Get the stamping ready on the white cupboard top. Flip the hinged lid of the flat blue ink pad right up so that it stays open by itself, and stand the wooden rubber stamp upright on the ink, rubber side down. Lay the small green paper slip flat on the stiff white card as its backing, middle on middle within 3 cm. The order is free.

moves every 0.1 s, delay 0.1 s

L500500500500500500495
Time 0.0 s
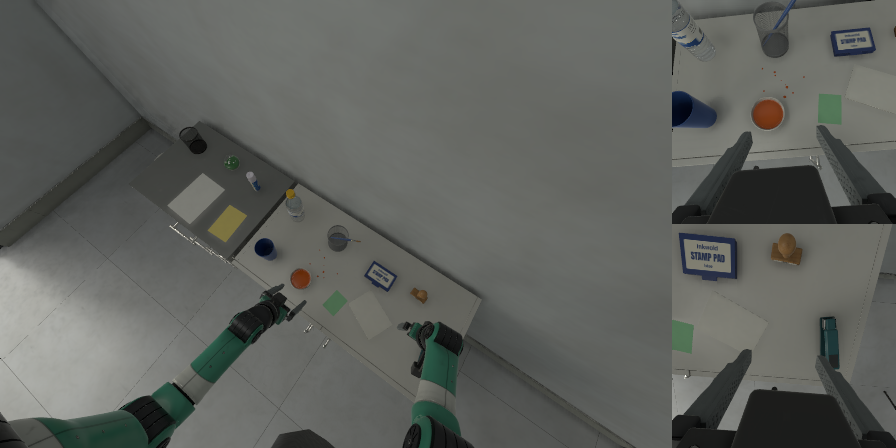C569 R559719244500600500582500443080e537615207 L465718275527588540582500443080e421628210

R505498508503500498500 L502499501499495498500
R512495520508500495500 L504498502498488495488
R518492530513500492500 L508497504497480491500
R520490533516499490500 L511496506496472487493
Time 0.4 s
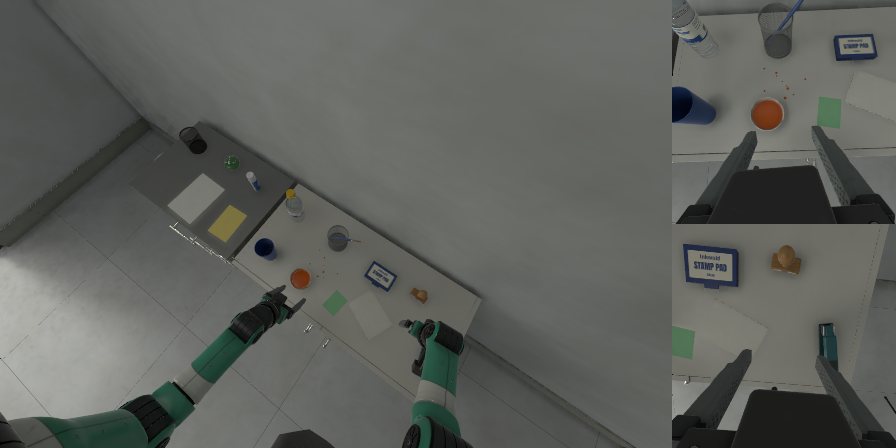C569 R561718247503600505582500443080e536615207 L466718275527587541586497450068e421628210

R514489523518499489500 L513495506495471486500
R504487506517499489500 L513494506496473486500
R495486492517499489500 L512494505497477487500
R490482483516498489500 L512494504497478487492
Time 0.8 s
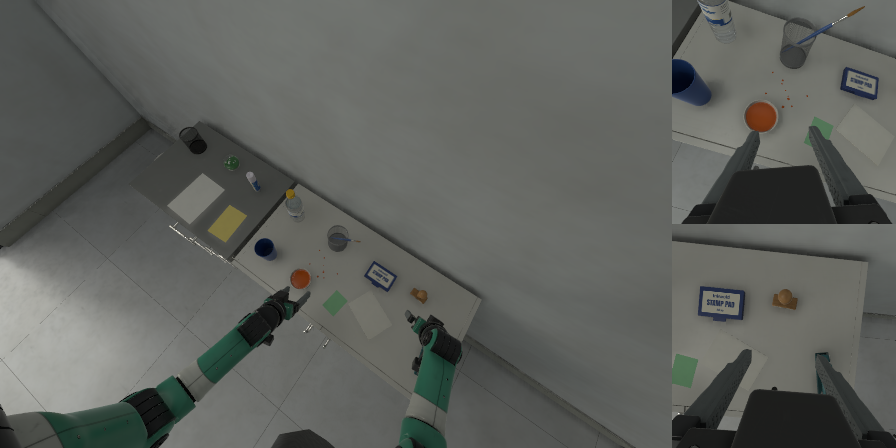C569 R565714254515596524583501444080e531621198 L470716277527585545596481479061e420628213

R485472475516498489500 L515493504497476485500
R481461468516498489500 L518491504496474482493
R478448465517499489500 L522489504496471479500
R479440466516499490500 L524488503495470476493
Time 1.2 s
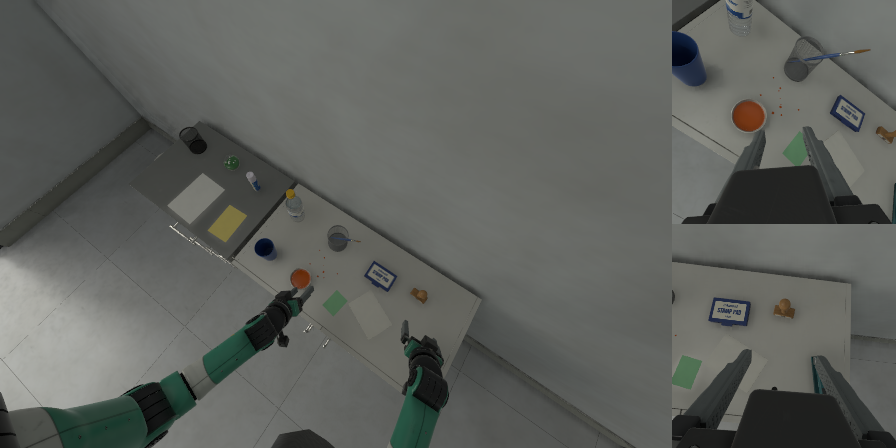C569 R560705246525588541584501446080e517629175 L475713279528582550593464507046e420628215

R481433470516499490500 L527486502495470474500
R483431472514499490500 L528486501494471472494
R484431475513499491500 L529485499493473472500
R486435477512499492500 L528485498493475472497
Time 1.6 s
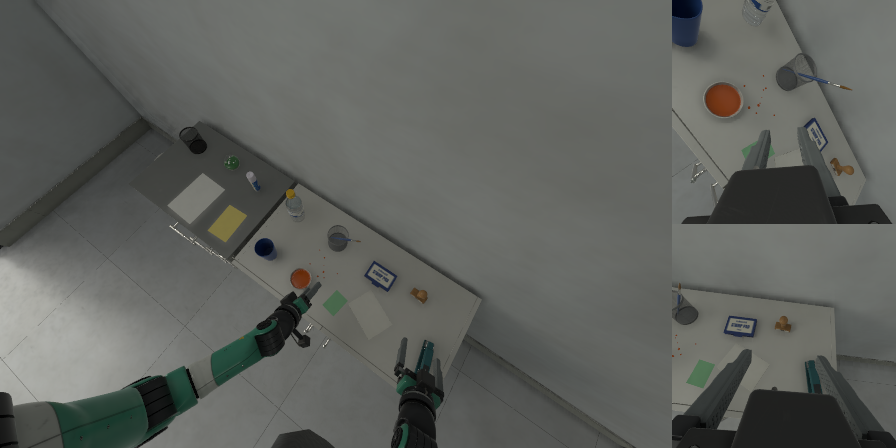C569 R554683235534576555585500447080e503627152 L484709280534576556571441538033e420629218

R489446482510499494500 L524487497494480476500
R492459486507499495500 L519490498495485482500
R495476493 L512494498497492489500
R498488497502500498500 L506497499498496494500
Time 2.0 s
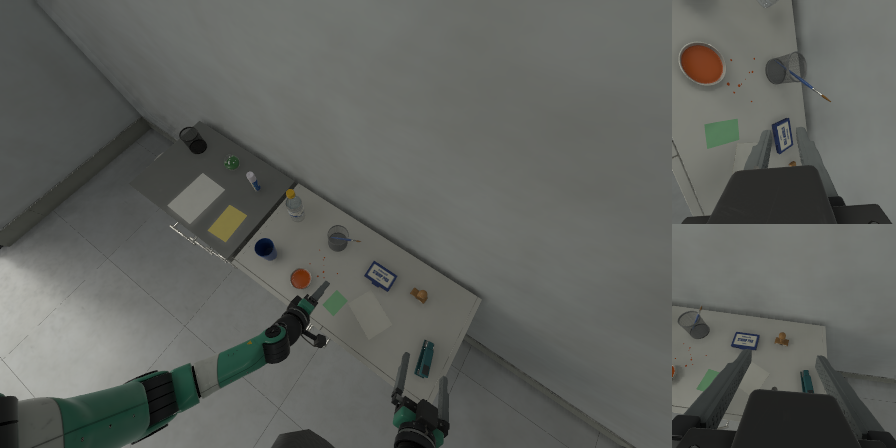C569 R550665229538567563585500448080e495622139 L492705279540570559543429556030e421629220

hold
hold
hold
hold
B505495500
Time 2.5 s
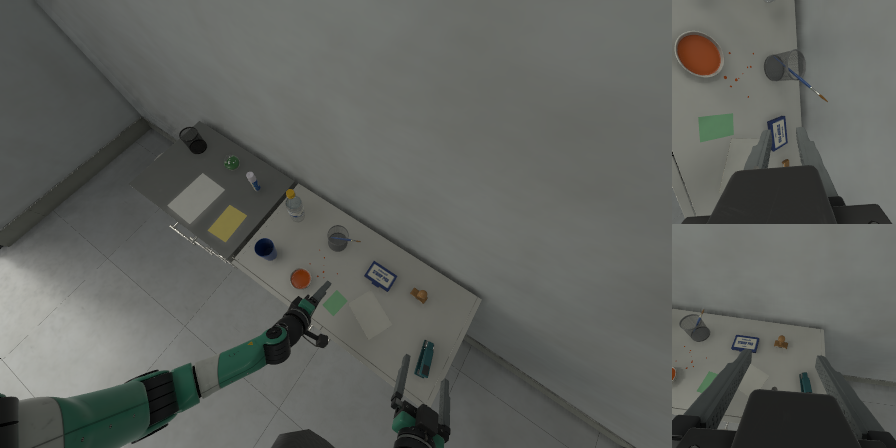C569 R550663229539566564585500448080e495621137 L493704279541569559539428557030e421629220

B514485500
B524473500
B533464501
R501500500 B538458501
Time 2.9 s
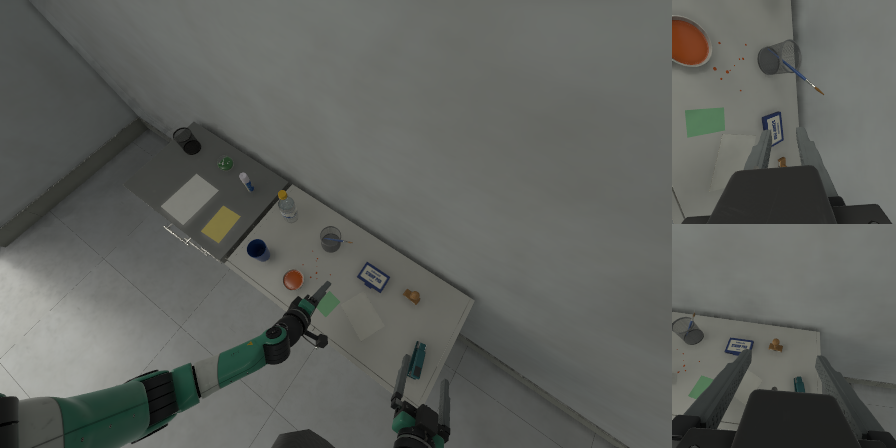C569 R555666226540566564585500447080e496623135 L498707277542569559540428557030e423631219

B541456501
B539458500
B535463500
L499500500 B527471500
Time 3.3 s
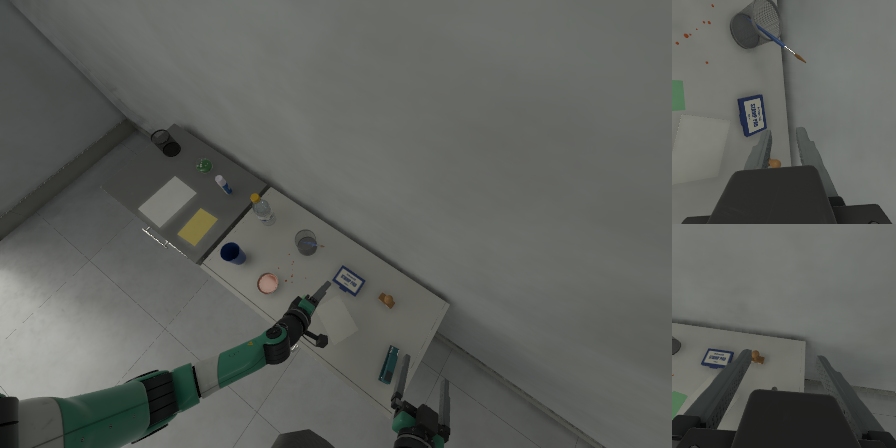C569 R553663228540566564585500447080e494621136 L496704278541569559540428557030e420629220

B517481501
hold
hold
hold
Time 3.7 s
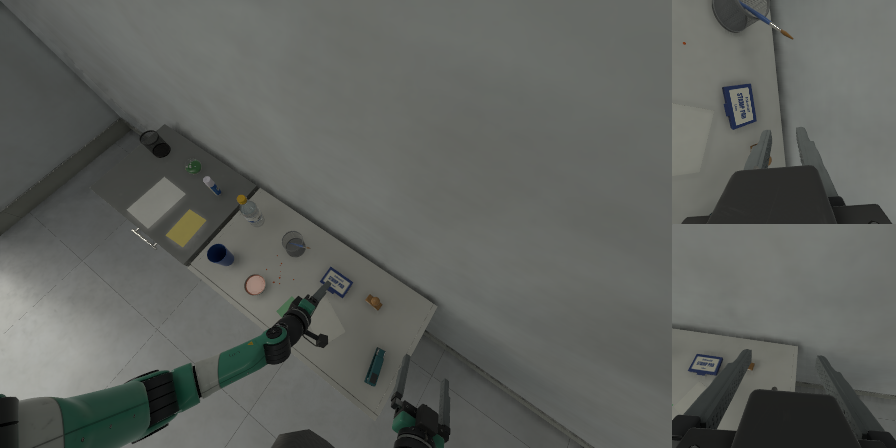C569 R548664228540566564585500448080e492622136 L491705278541569559540428557030e419630219

hold
hold
hold
R500502500 L500502500
R500506500e500506500 L500506500e500506500
